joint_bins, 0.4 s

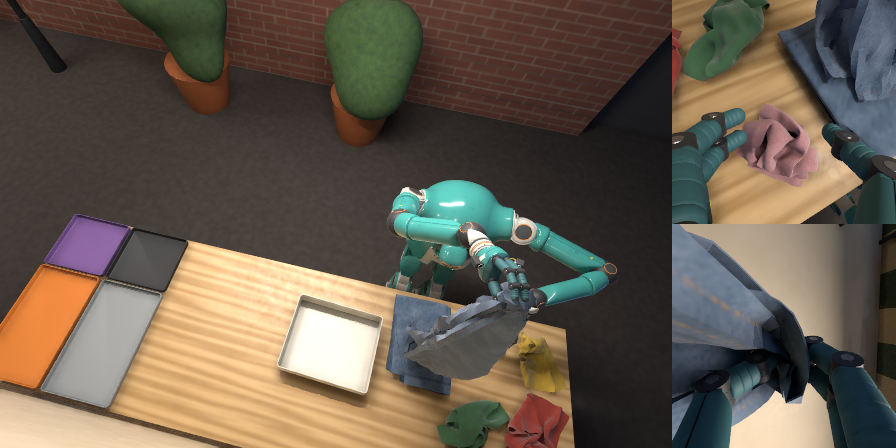R joints 134 43 -55 56 -147 38 -136, 580 -63 1758, 84 25 49, -50 0 86, 1, tips 0 -9 143, 12 9 148, -12 10 149. L joints 61 88 -51 136 -109 57 -50, 425 218 998, 49 -29 -82, -50 -87 0, 73, tips 0 46 145, 12 -44 147, -12 -44 146. Torso joints 483. Base. Camera 904 -411 2483, -48 -7 -87, -23 97 5

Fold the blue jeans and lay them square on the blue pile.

141 128 128 119 133 122 119 0 128 128 128 128 128 128 128 128 128 128 128 128 128 128 128 128 148 128 128 128 128 128 128 128 128 128 128 128 128 128
